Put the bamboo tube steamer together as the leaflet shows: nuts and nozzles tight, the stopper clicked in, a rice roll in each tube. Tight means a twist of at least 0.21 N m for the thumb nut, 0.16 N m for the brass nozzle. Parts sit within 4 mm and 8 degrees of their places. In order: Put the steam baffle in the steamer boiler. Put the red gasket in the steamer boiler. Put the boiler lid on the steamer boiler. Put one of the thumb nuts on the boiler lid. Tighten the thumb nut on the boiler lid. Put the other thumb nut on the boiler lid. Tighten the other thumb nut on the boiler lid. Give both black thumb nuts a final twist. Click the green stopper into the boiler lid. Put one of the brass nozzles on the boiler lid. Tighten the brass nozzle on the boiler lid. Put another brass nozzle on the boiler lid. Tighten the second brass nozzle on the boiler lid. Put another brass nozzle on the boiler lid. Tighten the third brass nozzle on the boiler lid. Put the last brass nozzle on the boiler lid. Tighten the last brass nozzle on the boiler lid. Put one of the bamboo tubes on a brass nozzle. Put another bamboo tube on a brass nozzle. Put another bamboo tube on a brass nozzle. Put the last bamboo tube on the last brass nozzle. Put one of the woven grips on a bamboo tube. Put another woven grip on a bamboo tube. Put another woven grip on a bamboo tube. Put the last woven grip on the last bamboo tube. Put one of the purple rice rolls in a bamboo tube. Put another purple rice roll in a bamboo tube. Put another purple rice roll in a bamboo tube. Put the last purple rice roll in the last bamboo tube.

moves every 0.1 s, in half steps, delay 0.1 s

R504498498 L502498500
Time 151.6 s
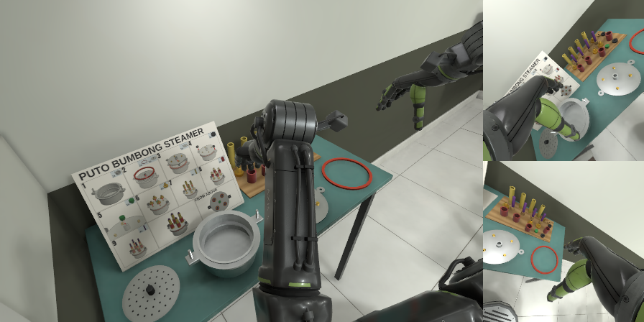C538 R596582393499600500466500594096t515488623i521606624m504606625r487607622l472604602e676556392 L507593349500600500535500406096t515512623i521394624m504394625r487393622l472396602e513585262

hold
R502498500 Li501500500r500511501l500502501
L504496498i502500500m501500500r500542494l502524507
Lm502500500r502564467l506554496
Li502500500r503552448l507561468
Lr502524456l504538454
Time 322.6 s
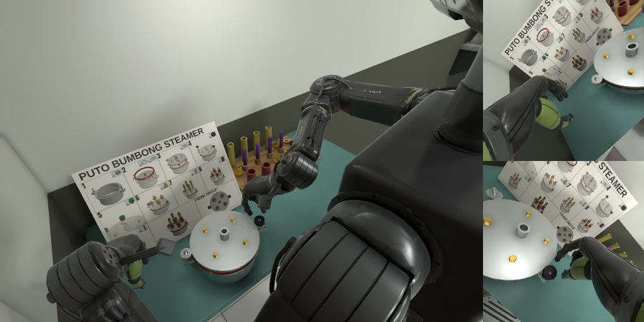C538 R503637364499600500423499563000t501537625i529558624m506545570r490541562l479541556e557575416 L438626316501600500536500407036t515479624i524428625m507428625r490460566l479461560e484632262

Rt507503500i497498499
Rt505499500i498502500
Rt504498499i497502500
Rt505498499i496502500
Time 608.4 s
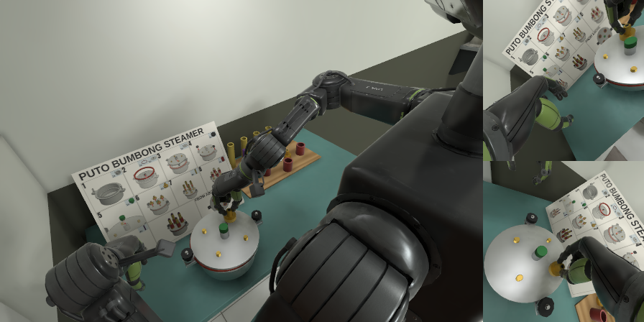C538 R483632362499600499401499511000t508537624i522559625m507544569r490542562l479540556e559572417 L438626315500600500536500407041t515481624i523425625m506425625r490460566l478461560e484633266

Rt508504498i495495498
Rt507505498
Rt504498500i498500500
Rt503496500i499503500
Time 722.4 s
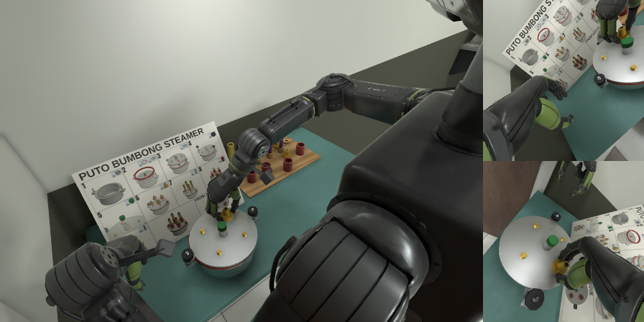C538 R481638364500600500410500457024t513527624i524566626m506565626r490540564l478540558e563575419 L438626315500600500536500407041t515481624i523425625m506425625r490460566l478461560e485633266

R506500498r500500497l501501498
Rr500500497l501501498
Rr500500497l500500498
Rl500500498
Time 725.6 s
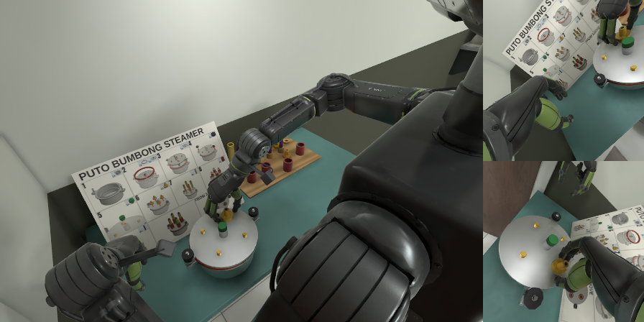C538 R481638364500600500410500457044t513518624i524578625m506576625r490541560l478541554e563575419 L438626315500600500536500407041t515481624i523425625m506425625r490460566l478461560e485633266

Rm500501500r500499504
Rr500500503l501499504
Rr500500502l501499502
hold
hold
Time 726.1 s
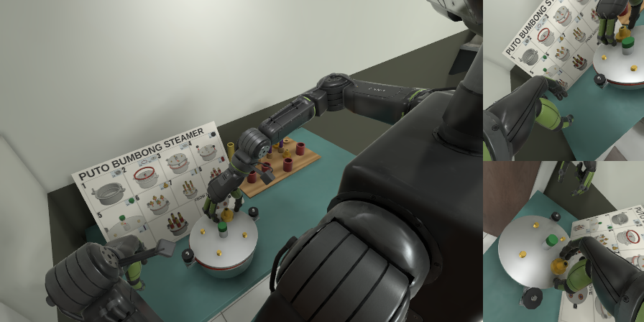C538 R481638364500600500410500457049t514515624i524579625m506579625r490540566l479539559e563575419 L438625315500600500536500407041t515481624i523425625m506425625r490460566l478461560e485633266

R506500494500492500500
R510500490500484500500
R510498492498482500500
R510498494498484500500
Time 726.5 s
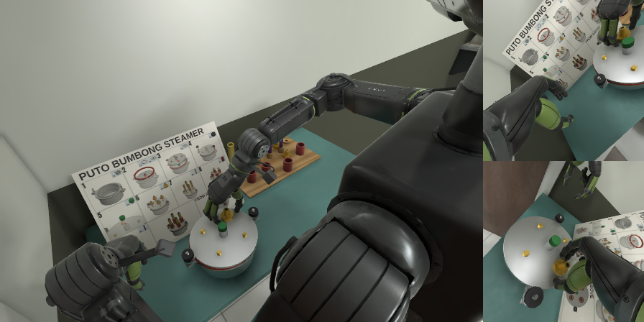C538 R482638363500600500413500450049t514515624i524579625m506579625r490540566l479539559e563575419 L438625315500600500536500407041t515481624i523425625m506425625r490460566l478461560e485633266

R506498498500490500500
R504498500
hold
hold
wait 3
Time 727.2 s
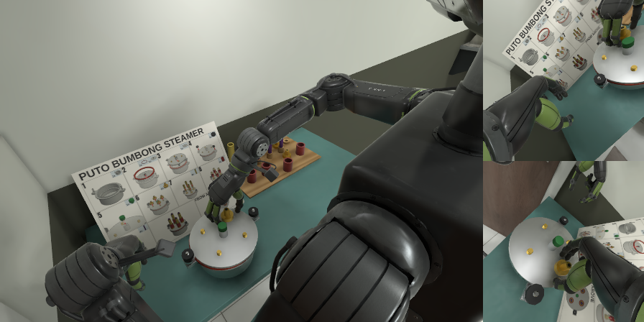C538 R482638362500600500416500445049t514515624i524579625m506579625r490540566l479539559e563575419 L438626315500600500536500407041t515481624i523425625m506425625r490460566l478461560e485633266

hold
hold
hold
R502498500
R500496502
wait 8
R502498500t501505501i500495500m501496501
R500498502t501511501i500489500m501490501
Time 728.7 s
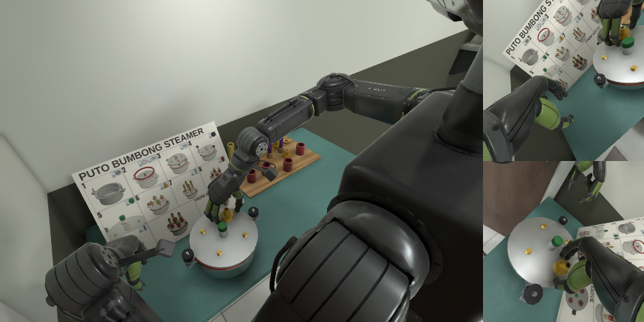C538 R482638363500600500416500445049t514515624i524579625m506579625r490540566l479539559e563574419 L438626315500600500536500407041t515481624i523425625m506425625r490460566l478461560e485633266

Rt500511500i500488500m500489500
R502498502500502500500t500511500i500488500m500487500
R504498500500504500500t500502499i500499499m500499499
R504500500500508500500t501508498i499498499m500499499r500500498l500500499
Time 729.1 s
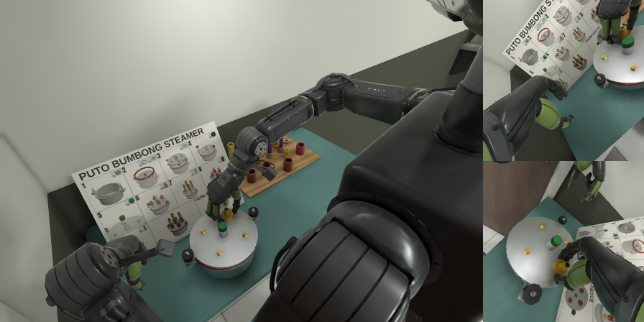C538 R481638363500600499416500446031t515523625i524569626m506569626r490540566l479539559e563575419 L438626315500600500536500407041t515481624i523425625m506425625r490460566l478461560e485633266

R504500502500512500500t502514496i499495498m499497497r500500497l500500497
R504498500500514500500t502514497m499495498
R502496500500518500500t501512497i499492498m500493498r500500497
R502496498500522500500i499492498m500493498r500500497l501501498
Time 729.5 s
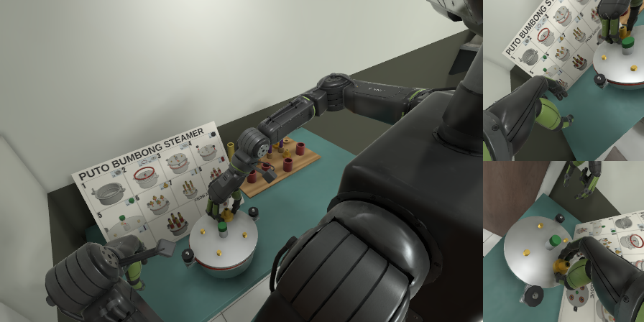C538 R482638363500600499412500452025t515528624i524568625m506568624r490540563l479539557e563575419 L438625315500600500536500407041t515481624i523425625m506425625r490460566l478461560e485633266

R502498498500524500500l501501498e498500498
R502498500500524502500t502511497r500500497l501501498
R502498500500524502500i499494499l500500498
R504498500500524500500r500501497l500500498
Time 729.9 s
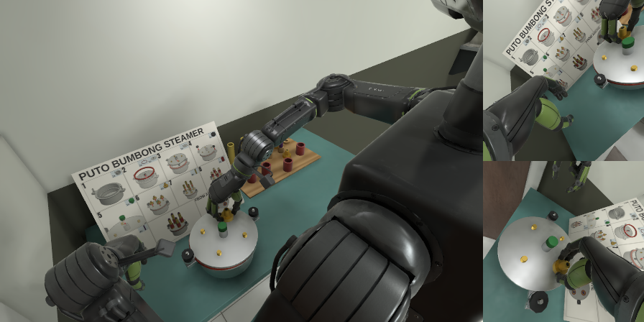C538 R481638363500600499405500468024t514528624i524566625m506568625r490540560l480540555e563575419 L438625315500600500536500407041t515481624i523425625m506425625r490460566l478461560e485633265

R504498500500524500500
R502498500500524500500r500501498l500501498
R502498500500524500500
R502498500502524500500
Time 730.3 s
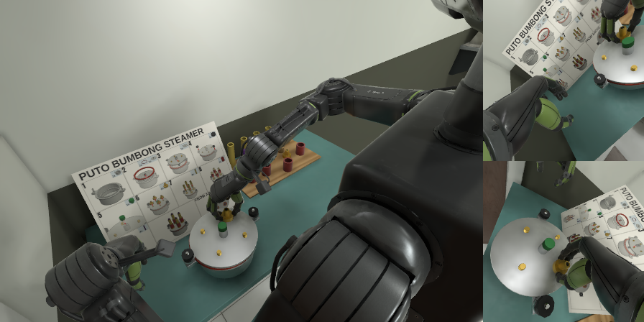C538 R482638363500600499401500486024t514528624i524566625m506568625r490541557l479540552e562578418 L438626315500600500536500407041t515481624i523425625m506425625r490460566l478461560e485633265

R502498500502524500500t503512497r499501499l499501499e488504493
R502498500500522500500
R502498500500522500500
R502498500500524500500
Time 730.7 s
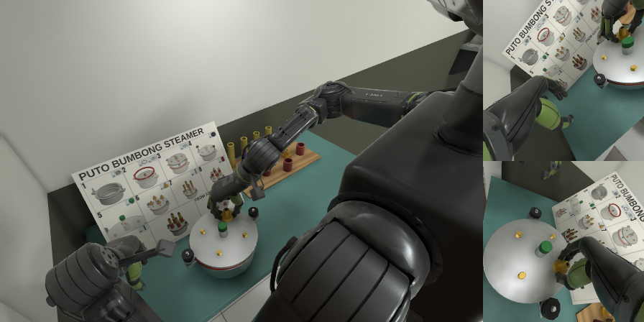C538 R481638363500600499400500503024t515528624i524566625m506567625r490542556l478542551e561580417 L438626315500600500536500407041t515481624i523425625m506425625r490460566l478461560e485633266

R502498500500524500500
R502498498500524500500
R502498498500524500500
R502498500500522500500
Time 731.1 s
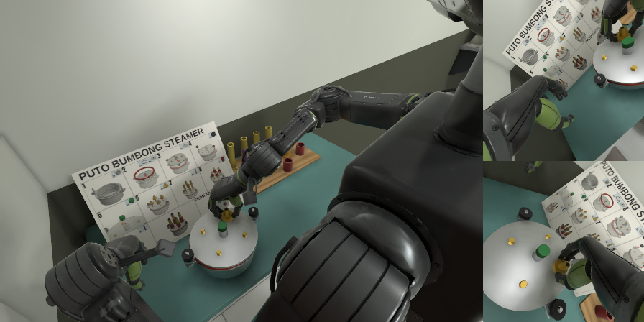C538 R481638363500600499402500521024t515528624i524566625m506567625r489542556l478542551e558582415 L438625315500600500536500407041t515481624i523425625m506425625r490460566l478461560e485633266

R502498500500514500500
hold
hold
R502498500500508500500
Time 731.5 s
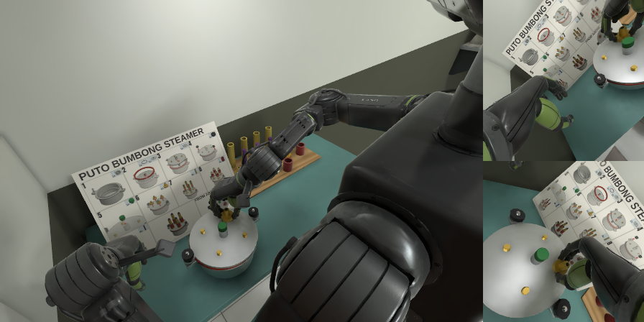C538 R481638363499600499405500531024t515528624i524566625m506567625r489542556l478542551e557583413 L438625315500600500536500407041t515481624i523425625m506425625r490460566l478461560e485633266

R504498498500516500500e486498491
R504498498500522500500
R502498498500522500500
R502498498500520500500
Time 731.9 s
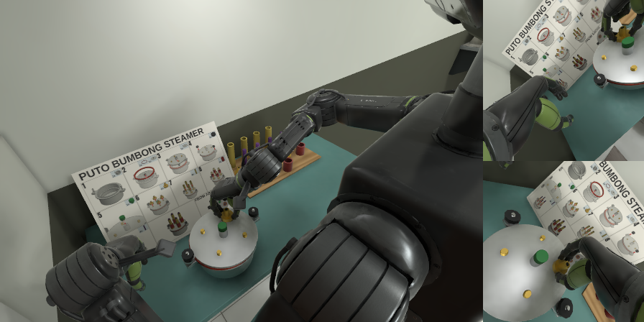C538 R481638363499600499409500541024t515528624i524566625m506567625r489542556l478542551e555583412 L438626315500600500536500407041t515481624i523425625m506425625r490460566l478461560e484634266

R502498500500520500500
R502498500500522500500
R502498500500522500500
R502498500500522500500
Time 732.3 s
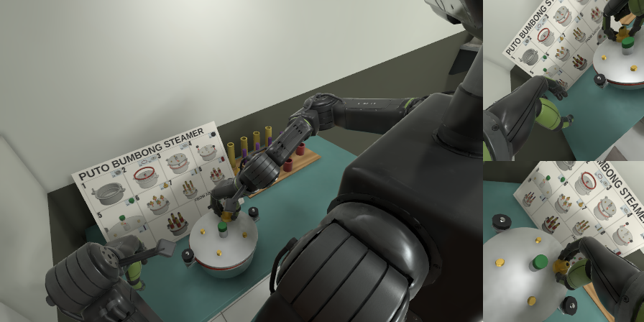C538 R481638363499600499416500555024t514528624i524566625m506567625r489542556l478542551e552585409 L438625315500600500536500407041t515481624i523425625m506425625r490460566l478461560e484634266

R502498500500522500500
R502498500500522500500
R502498500500520500500
R502498500500520500500t504512497r500501500
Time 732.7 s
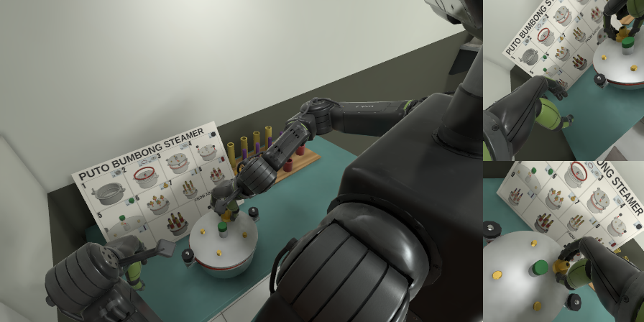C538 R481638363499600499426500567024t514528624i524566625m506568625r489542556l478542551e549587406 L438626315500600500536500407041t515481624i523425625m506425625r490460566l478461560e484634266

R502498500502522500500
R504498500502522500500e485500483
R504498502500522500500
R504498500500522500500t506512497m500493497
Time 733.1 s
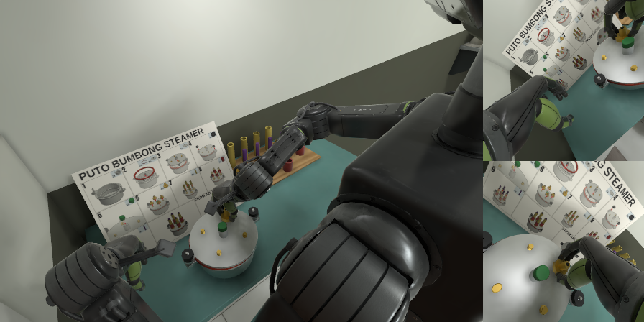C538 R481638363499600500438499578024t513528624i524566625m506568625r490543556l478542551e547588402 L438625315500600500536500407041t515481624i523425625m506425625r490460566l478461560e484633266

R504498500500520500500
R502498500500512500500
R502498500500506500500
hold
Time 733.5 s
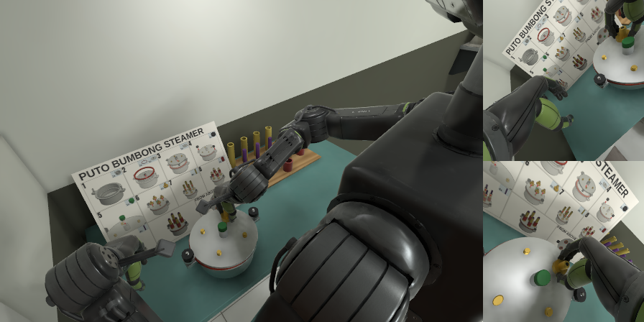C538 R481638363499600500448499585024t513528624i524566625m507567624r490543556l478542551e545589400 L438626315500600500536500407041t515481624i523425625m506425625r490460566l478461560e485633266

hold
R502498500500506500500t508512497m499493498
R502498500500512500500
R502498500500516500500
